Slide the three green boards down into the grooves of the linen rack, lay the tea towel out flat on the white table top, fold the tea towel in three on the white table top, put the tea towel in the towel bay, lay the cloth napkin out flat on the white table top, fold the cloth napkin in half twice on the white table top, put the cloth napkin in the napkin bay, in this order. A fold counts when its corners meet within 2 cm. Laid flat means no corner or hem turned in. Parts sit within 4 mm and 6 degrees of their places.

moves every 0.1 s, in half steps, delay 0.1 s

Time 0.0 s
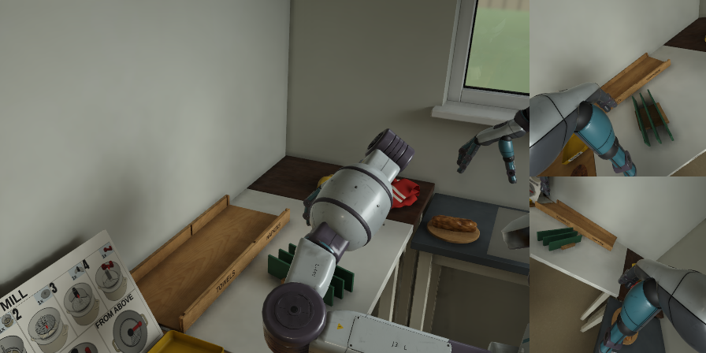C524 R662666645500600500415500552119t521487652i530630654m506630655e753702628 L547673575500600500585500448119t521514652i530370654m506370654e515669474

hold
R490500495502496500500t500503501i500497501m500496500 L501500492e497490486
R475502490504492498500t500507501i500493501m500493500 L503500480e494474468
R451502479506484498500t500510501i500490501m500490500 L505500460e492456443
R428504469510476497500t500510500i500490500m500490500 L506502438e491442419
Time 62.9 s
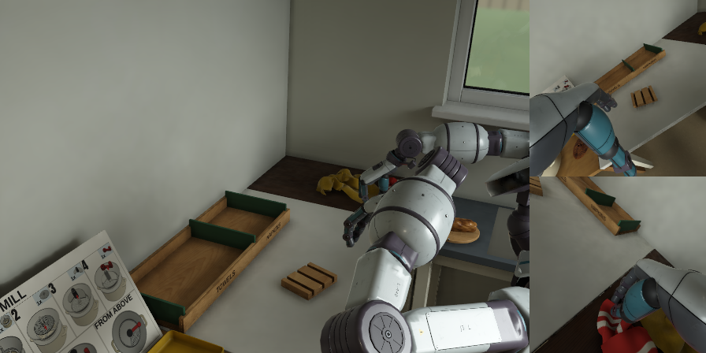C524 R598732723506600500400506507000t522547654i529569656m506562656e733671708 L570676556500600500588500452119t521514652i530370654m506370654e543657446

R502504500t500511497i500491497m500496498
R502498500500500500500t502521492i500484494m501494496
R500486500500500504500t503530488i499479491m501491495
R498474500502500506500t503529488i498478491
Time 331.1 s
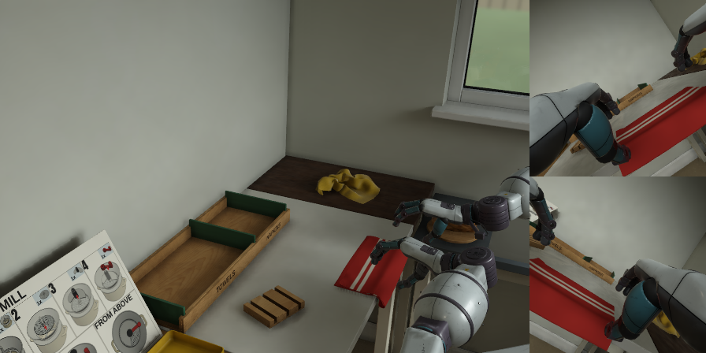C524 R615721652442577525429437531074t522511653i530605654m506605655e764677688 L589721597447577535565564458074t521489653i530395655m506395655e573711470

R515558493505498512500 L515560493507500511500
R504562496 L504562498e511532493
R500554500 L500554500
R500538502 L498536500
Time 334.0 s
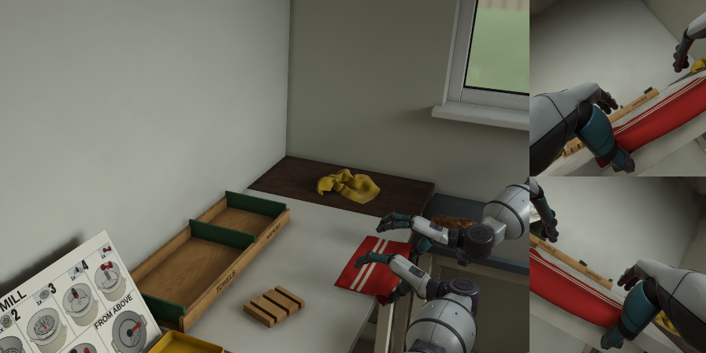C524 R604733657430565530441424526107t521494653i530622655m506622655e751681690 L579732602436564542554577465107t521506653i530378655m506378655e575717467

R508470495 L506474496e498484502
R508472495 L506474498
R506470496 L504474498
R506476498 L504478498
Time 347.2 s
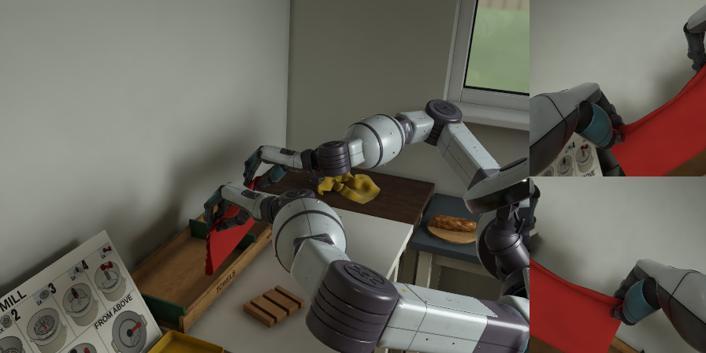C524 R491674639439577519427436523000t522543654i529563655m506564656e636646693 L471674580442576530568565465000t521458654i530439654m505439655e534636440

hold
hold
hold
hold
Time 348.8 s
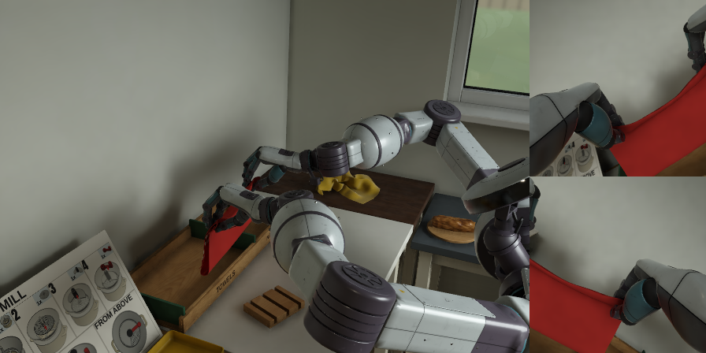C524 R491674639439577519427436523000t522543654i529563655m506564656e636646693 L470674580442576530568565465000t521458654i530439654m505439655e534636440

R470502496500502500500 L468500500500502500500e484542493
R448504495500504500500 L442504498500504500500e479564491
R430508493500506500500 L422506497500506500500
R420510497500508500500 L410510498500506500500
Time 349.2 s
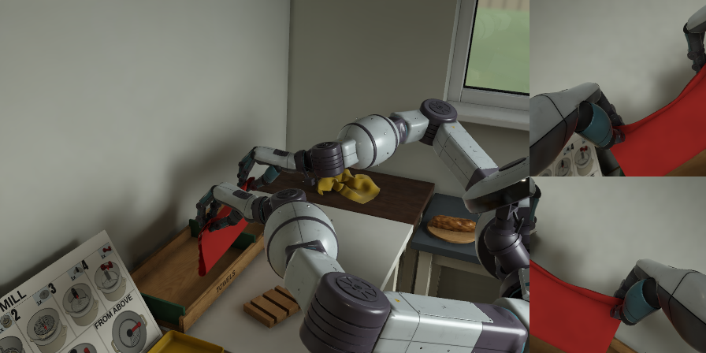C524 R486674638439577520427436524000t522543654i529563655m506564656e631645691 L465674580443576530567565464000t521458654i530439654m505439655e531643439

R416510498500508500500 L408506504502508500500
R418514504502508502500 L409510508502508500500e487522517
R417518510502508502500 L409512512500508502500
R421524519500506502500 L411518518500508502500e483514537
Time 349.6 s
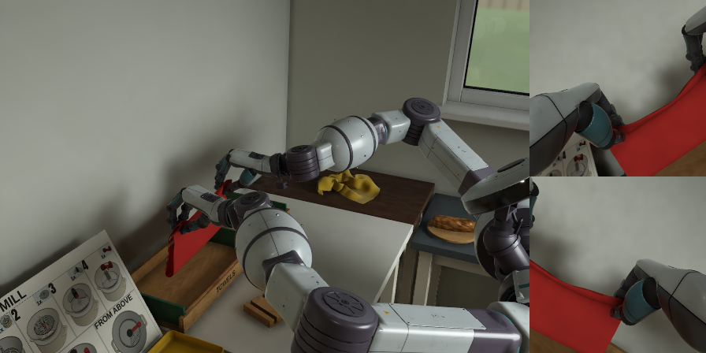C524 R469676638440577523428436527000t522543654i529563655m506564656e616642684 L446676580445577533566564461000t521458654i530439654m505439655e528649441

R424524525500504502500 L412522526
R432534531 L418530533502504502500
R436542532 L425540535e478526557
R444556530e461536489 L434556532
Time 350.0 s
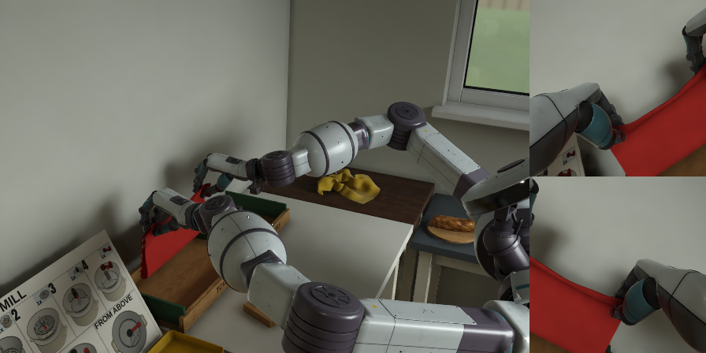C524 R453682642441577525429436530000t522543654i529563655m506564656e605644678 L429681585446577535565564458000t521458654i530439654m505439655e524652450

R454562525 L444564530
R471570518 L460574521
R481562511 L477566512
R494548506 L494552506
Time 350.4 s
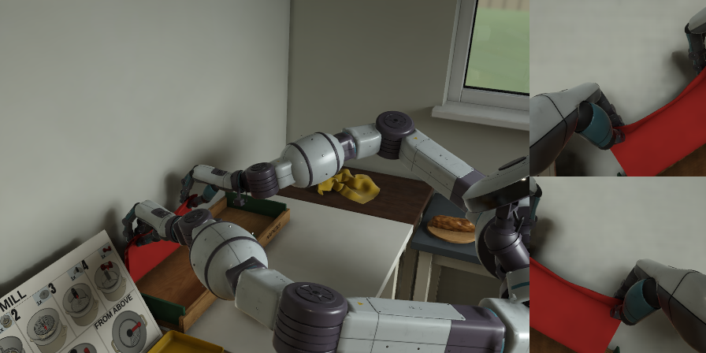C524 R443696647441577525429436530000t522543654i529563655m506564656e597653676 L416695591446577535564564458000t521458654i530439654m505439655e520663461

R500532500 L500536500
R506522498500502500500 L504522498500500500500
R510518497500502498500 L508520495498500498500
R517522493498500496500 L517524493e501500490
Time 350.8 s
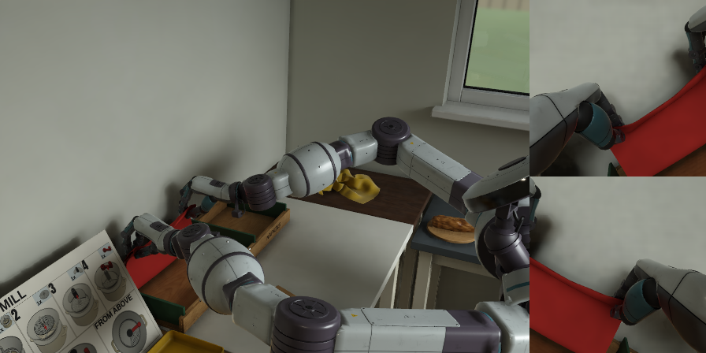C524 R443702647441577525430436530000t522543654i529563655m506564656e596656676 L417702591446577535564564458000t521458654i530439654m505439655e519667460

R525530490498500496500 L523530490498500496500
R529536486498500494500 L529534486496500494500
R529534484496500494500 L529530484494500494500
R531534484497500492500 L533536484495500492500
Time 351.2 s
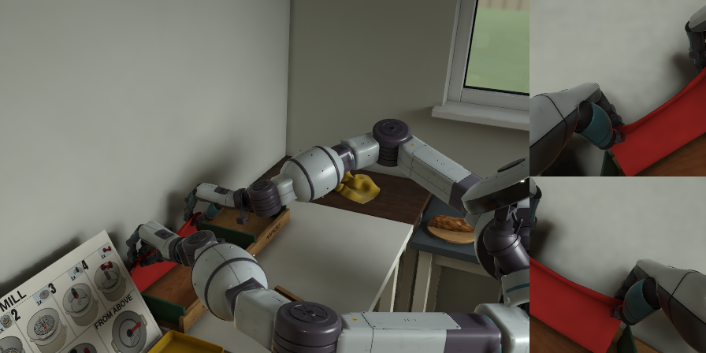C524 R447707645443578524428438531000t522543654i529563655m506564656e598657678 L421707589448578534566562457000t521458654i530439654m505439655e519668458

R533536484497500490500 L533536486495500492500
R533534484497500490500 L533536486495500492500
R533532486495500490500 L533534484493500491500
R535530484495500490500 L533532482493500489500e505486486
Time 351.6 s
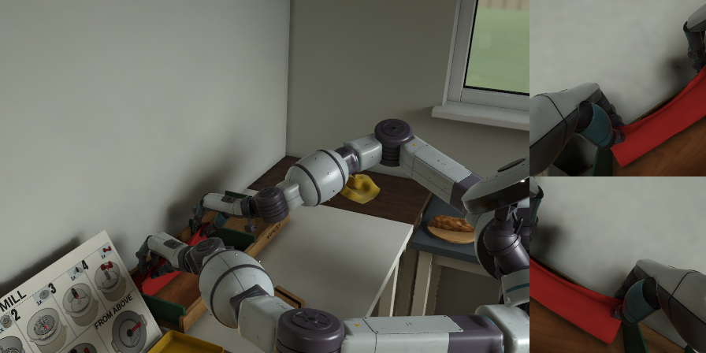C524 R454715642448582523424443532000t522543654i529563655m506564656e600658679 L427715586452582531569557455000t521458654i530439654m505439655e520669454

R535530484495500488500 L533530484493500489500
R533532484495500488500 L533532482493500489500
R531532486495500488500 L533534482493500489500e505486488
R529530486495500488500 L529530484493500489500
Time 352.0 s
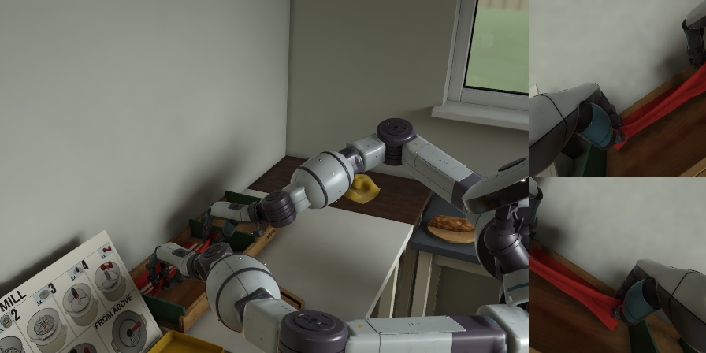C524 R461721639454586519420450534000t522543654i529563655m506564656e602657681 L435721582458586527572550453000t521458654i530439654m505439655e521667451

R527524490497500490500 L525524488493500489500
R521518491497500492500 L519518491
R514512495 L515512493496500496500
R506506496 L508508497
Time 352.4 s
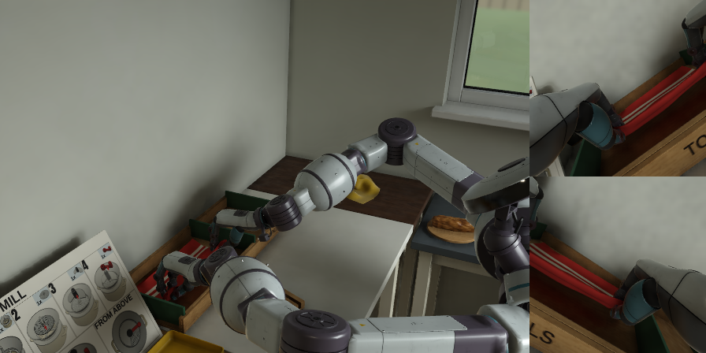C524 R467727636460590517417457535000t522543654i529563655m506564656e603657682 L440727580463590524575544451000t521458654i530439654m505439655e522665449

R502504500500500498500
L500502500500500498500
hold
hold
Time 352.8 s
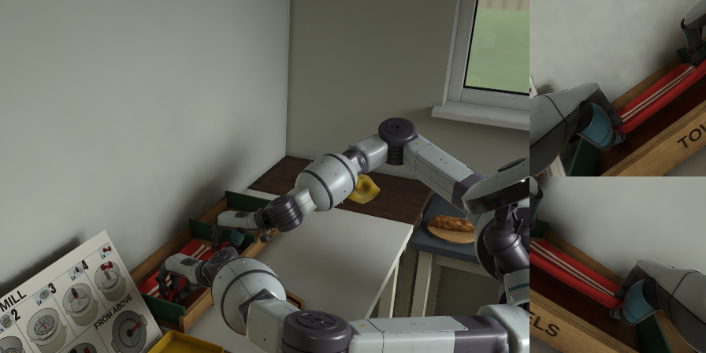C524 R468727636461591517417457535000t522543654i529563655m506564656e603657681 L441728579464590523576543451000t521458654i530439654m505439655e522665449

hold
Rt501516495i500491497m500495497 Lt502484495i499507497m501502498
R500500500t500505498i501504500m500506499 Lt501495498i500492502m501492500
Rt500492499i501517500m500512500 Lt501507499i500482502m501482500
Rt500488500i500521500m500516500 Lt501511499i500478501m500477501
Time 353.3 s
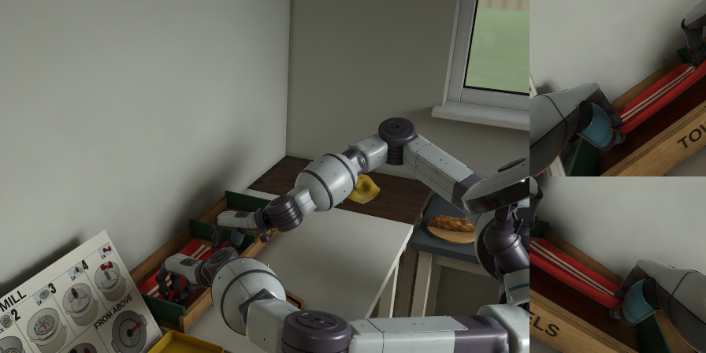C524 R468727636461591517417458535001t522543654i530564655m506565655e603657681 L441728579464591523576542451000t521458654i529439654m505437654e522665449

Rt500487500i500518498m500514499 Lt500512500i500481499m500484500
Rm500510500 Lt500506500
Rt500498500 Li500496499
Rm500502500
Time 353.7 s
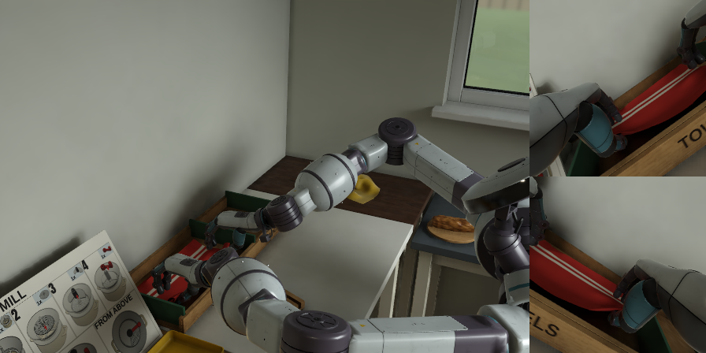C524 R468727636461591517417458535032t522531653i530584654m506583654e603657681 L441728579464591523576542451033t521469653i530415655m506415655e522665449

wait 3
R500498500 L500498500
L500496500
R502498498 L502496498
R504498496 L504498496
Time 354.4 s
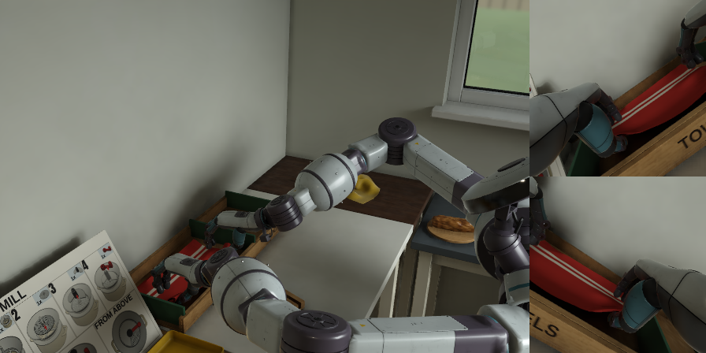C524 R468727636461591517417458535034t522531654i530585654m506585654e603657681 L441727579464591523576542451034t522470653i530415654m506415654e522665449

R508496495 L508498495
R513496493 L512496495
R517496493 L515494493
R515494493 L515494493
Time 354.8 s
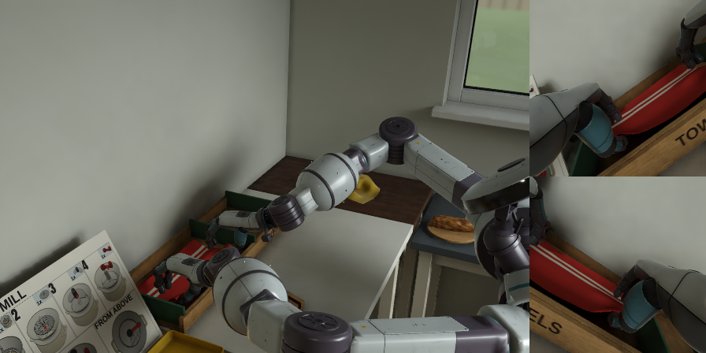C524 R470727635461591517417458535034t522531654i530585654m506585654e604657682 L443727578464590523576543451034t522470653i530415654m506415654e523665447

R515492493 L515492493
R513486493 L512488495e505486492
R510480495 L510480495
R508470497 L508470497
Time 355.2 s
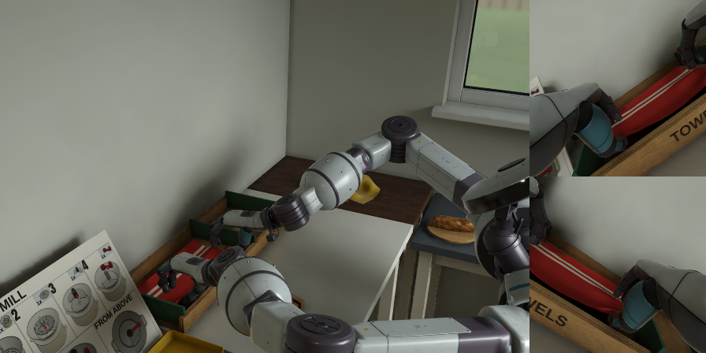C524 R472725634461590517417457535034t522531654i530585654m506585654e605656683 L446725577464590523576543451034t522470653i530415654m506415654e523664445

R506460496 L506460496
R504452498 L502454498e508466497
R502452500e510484501 L502452498
R502464500 L502464500
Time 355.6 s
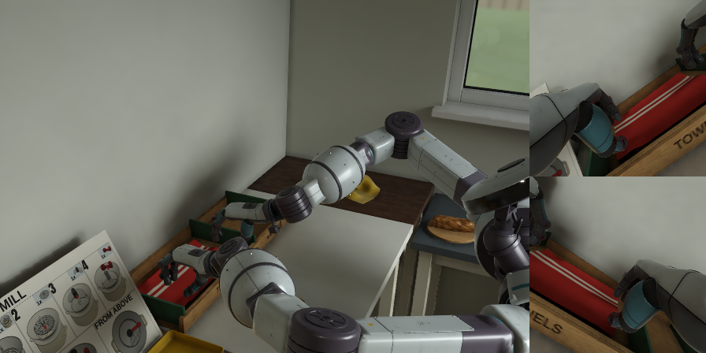C524 R474718633461590517417457535034t522531654i530585654m506585654e607652683 L447718576464590523576543451034t522470653i530415654m506415654e525659444

R500486502
L498496502
R498502500
hold
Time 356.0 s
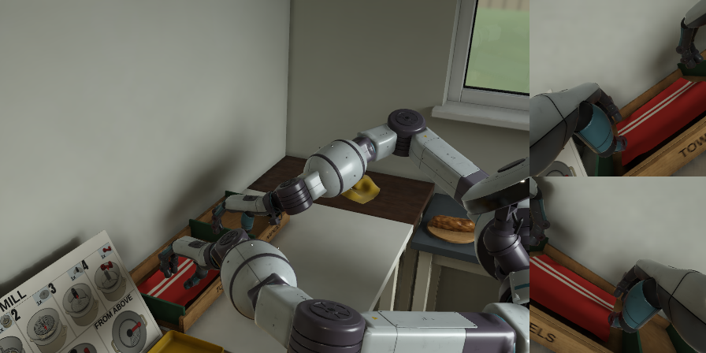C524 R474713633461591517417458535034t522531654i530585654m506585654e608651683 L447713576464591523576542451034t522470653i530415654m506415654e525656444

hold
hold
R490500505500500502500t500505499i500498500m500497500 L508494499
R479502513502500504500t500508499i500494500m500493500 L518488497
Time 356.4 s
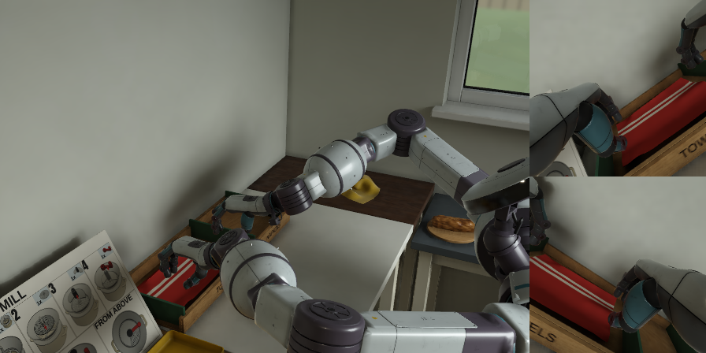C524 R474713633461591517417458535034t522531654i530585654m506585654e608651683 L447713577464591523576542451034t522470653i530415654m506415654e525656444

R464504522504498506500t500511500i500491500m500491500 L532480494
R452506529503498508500t500510500i500490500m500490500 L543474491e511482479
R444508534503498510500t500502500i500494500m500495500 L551470489
R439510536505498512500t500503500i500496500m500496500e476530494 L555470490
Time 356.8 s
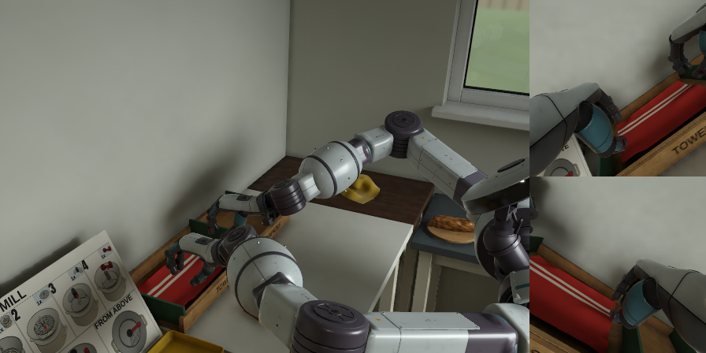C524 R467713637458589518418454534014t522541653i530577654m506575654e606652682 L453710575464590523576543451034t522469653i530415654m506415654e527654441

R439518536505498512500t500501500i500499500m500499500 L557478488498502498500e516480475
R440524534505498512500t501510497i500495498m500497499 L557476488498504498500
R442526528503498512500t500501500i500498500m500499500 L557474490498506498500
R450536523503496510500t500504499i500498499m500498499 L559478488498506498500e518480475
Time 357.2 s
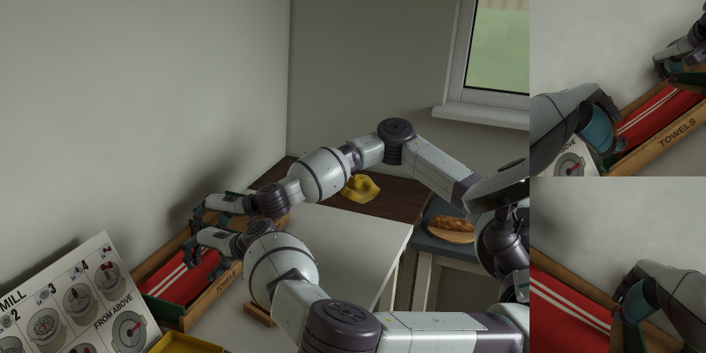C524 R454716644451585520421447531006t522545652i530572654m506572654e601658680 L464704573465591523575542450034t522469653i530415654m506415654e530650435

R465540516503498508500t500510497i500494498m500496498 L559480488498508496500
R481538509t499497501i500502501m500501501 L561482490496508496500e514496473
R492530503t500501499i500499500m500499500 L561482490496508496500e508514472
R494524504t499494502i500504501m500502501 L561486490498508496500
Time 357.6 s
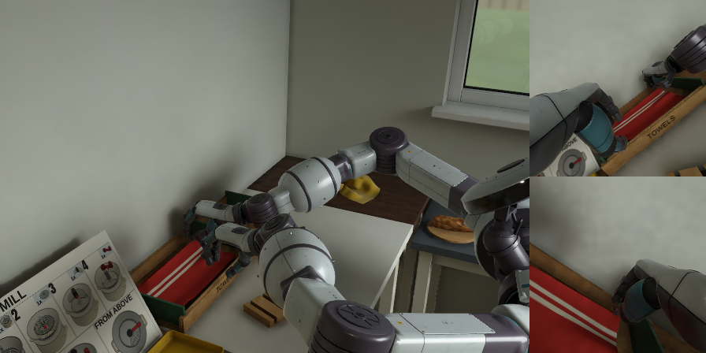C524 R446723648447582521423443529000t522551651i530569653m506569653e596664678 L476700571467591524573541446034t522469653i530415654m506415654e533648430

R492522503i500501501 L555490490498508496500
R492520503t500496502 L547492491498506498500
R492516503 L534492494498504498500
R494514504t500498501 L524496498498504498500
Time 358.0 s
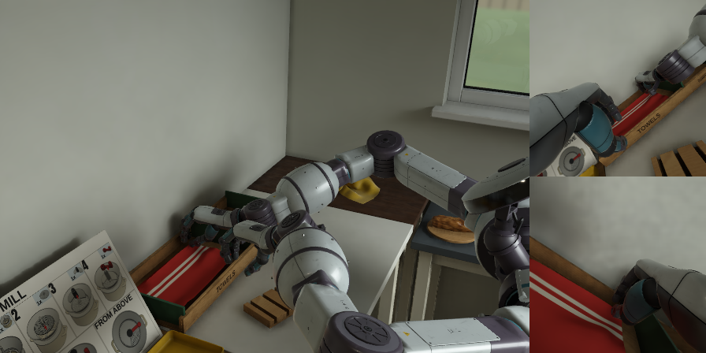C524 R445728648446582521424442529004t521547653i530571655m506571654e594667678 L489697569470592524571539441034t522469653i530415654m506415654e536649425

R496512504 L512498499
R496506504t499496501
R498498504
R500490502t499495501
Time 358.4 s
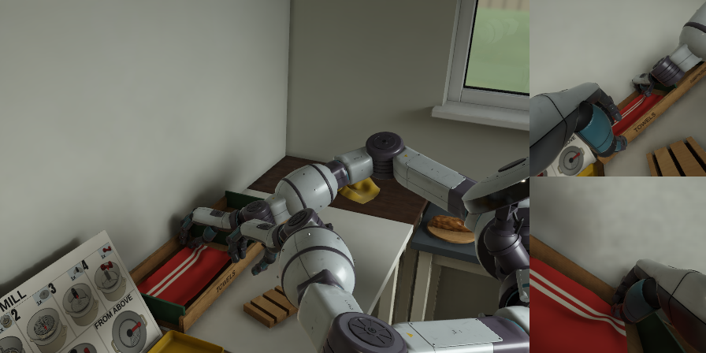C524 R444729649446582521424442529003t522547653i530571655m506571654e594667677 L491697569471593524571538440034t522469653i530415654m506415654e536649425

R504474498t499495501
R510458495
R525442488t500501500
R539438481
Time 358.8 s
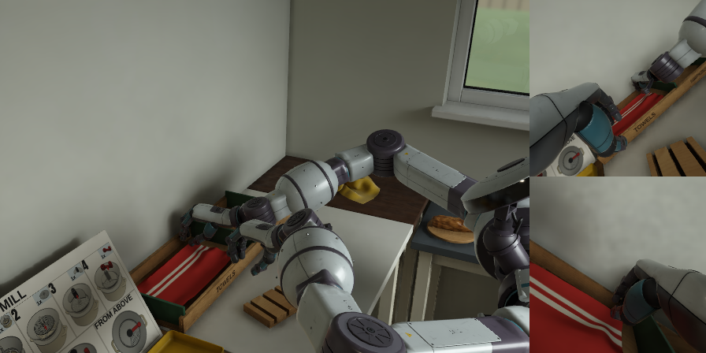C524 R445723648446582521424442530008t521542654i530571655m506571654e596663678 L491697569471593524571538440034t522469653i530415654m506415654e536649425

R556442472
R570450467t500501499
R581460461
R585470458
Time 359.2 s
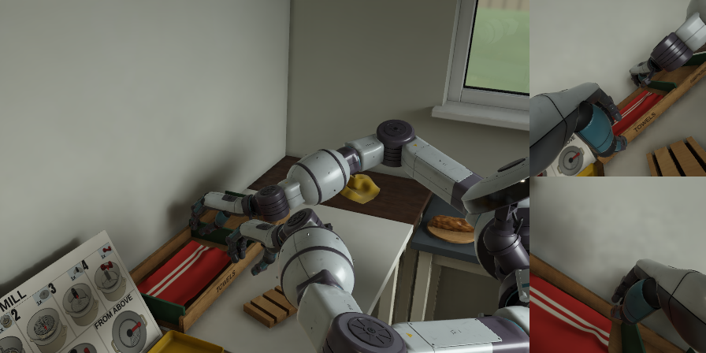C524 R457712642446581521424442529006t521545653i530571655m506571654e605657683 L491697569471593524571538440034t522469653i530415654m506415654e536649425

R571480463
R552486473
R527494488
hold
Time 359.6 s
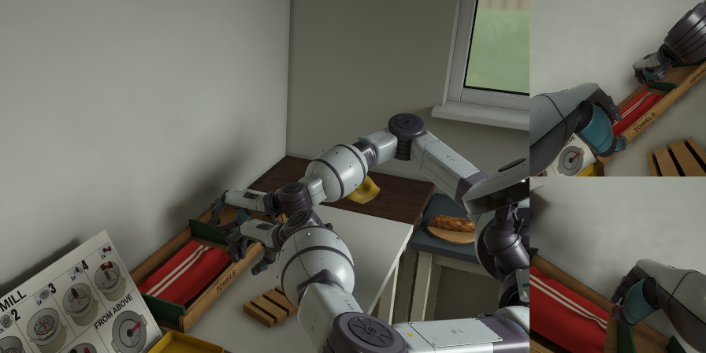C524 R470708636446581521424442529006t521545653i530571655m506571654e610655685 L491697569471593524571538440034t522469653i530415654m506415654e536649425

hold
hold
R500500498
hold
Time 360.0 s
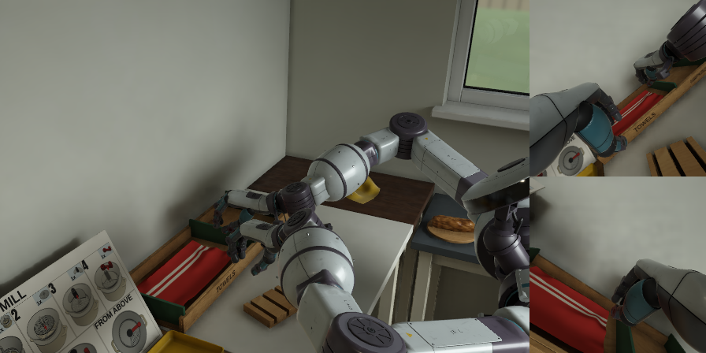C524 R471708636446582521424442529006t521545653i530571655m506571654e611654685 L491697569471593524571538440034t522469653i530415654m506415654e536649425

hold
R500502498
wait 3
B499500500
B493499497
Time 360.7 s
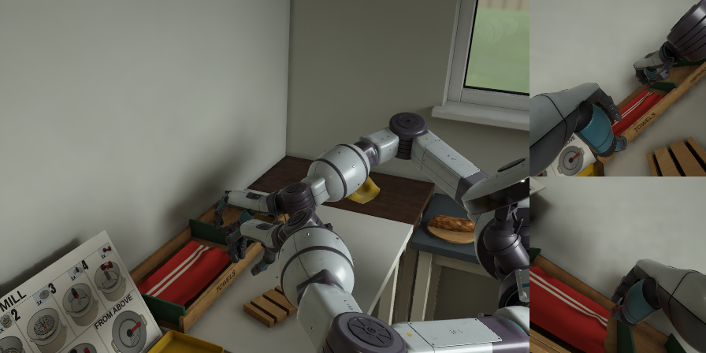C524 R471708636446582521424442529006t521545653i530571655m506571654e611654685 L491697569471593524571538440034t522469653i530415654m506415654e536649425

B482496491
B468494484
B454492478
B444490473
